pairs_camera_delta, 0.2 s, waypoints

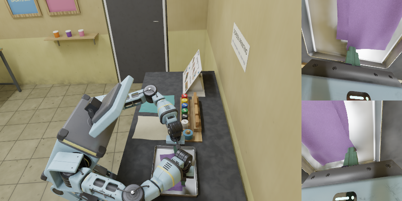R 180 456 1211, 8 81 58, 99 1 -15, 0. L 160 326 1395, 8 81 58, -99 0 15, 0. Base. Camera 1112, -9 -81 -58

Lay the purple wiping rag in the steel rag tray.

R: position x=+8 y=+1 z=-2 rotation rx=-0.1 ry=+0.0 rz=-0.2 | L: position x=+6 y=-4 z=+5 rotation rx=+0.0 ry=+0.4 rz=-0.7 | base forward=+0 left=+0 turn_left=+0.0
